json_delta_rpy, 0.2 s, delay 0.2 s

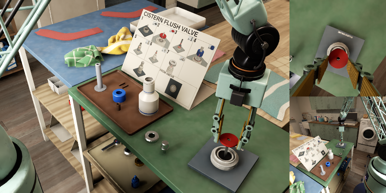R 575 -446 131, -1 0 -100, 26 -97 0, 56. Camera -86 -675 793, 60 52 -61, 66 -76 0

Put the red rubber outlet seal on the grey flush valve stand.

{"arm": {"position": {"x": 0.1, "y": 0.0, "z": -23.1}, "grip": 0.26}}
